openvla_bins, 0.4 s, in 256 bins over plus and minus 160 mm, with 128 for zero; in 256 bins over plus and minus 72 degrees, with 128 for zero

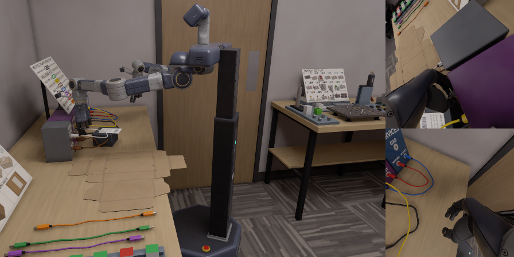R -399 -185 1877, -21 98 0, -5 -1 100, 24, tips 14 27 125, 24 66 125, 7 66 125, -10 40 66, -21 39 60. L -595 0 1535, -12 70 70, -30 -70 65, 13, tips 15 -31 125, 24 -61 126, 6 -57 126, -10 -40 66, -21 -39 60. Base. Camera 667, 2 -94 -35

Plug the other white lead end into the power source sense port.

128 128 128 128 128 128 65 128 128 128 128 128 128 128 128 128 128 128 128 128 128 128 128 128 128 128 128 128 0 130 111 122 126 137 125 127 134 125 128 128 125 128 128 125 128 128 128
